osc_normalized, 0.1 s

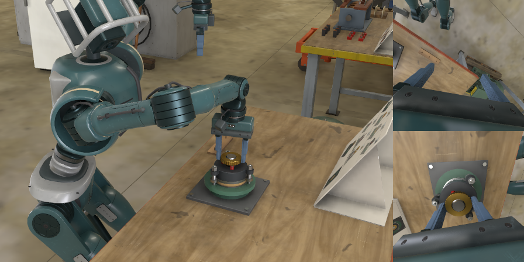R 431 -124 116, 0 1 -100, -98 20 0, 60. L 325 329 295, 0 0 -100, 0 100 0, 110. Base. Camera 371 -1418 822, -3 90 -44, 100 4 2

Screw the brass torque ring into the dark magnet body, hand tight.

[0.000, 0.000, 0.000, 0.000, 0.000, 0.000, -0.36, 0.000, 0.000, 0.000, 0.000, 0.000, 0.000, -1.00, 0.000, 0.000, 0.000]
